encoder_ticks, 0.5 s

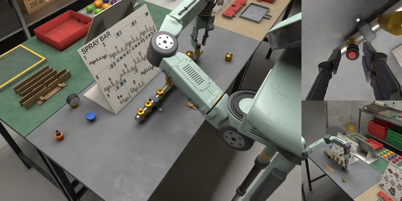R joints 2 109 82 88 -109 -98 -55, 580 -405 118, 0 0 -100, 61 79 0, 39. Torso joints 620. Base. Camera 191 548 830, 38 -55 -75, -82 -58 0
2073,3293,2985,3047,806,936,1420,39,620,0,0,2048

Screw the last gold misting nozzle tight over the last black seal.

2185,3330,3015,2946,776,923,1239,52,620,0,0,2048
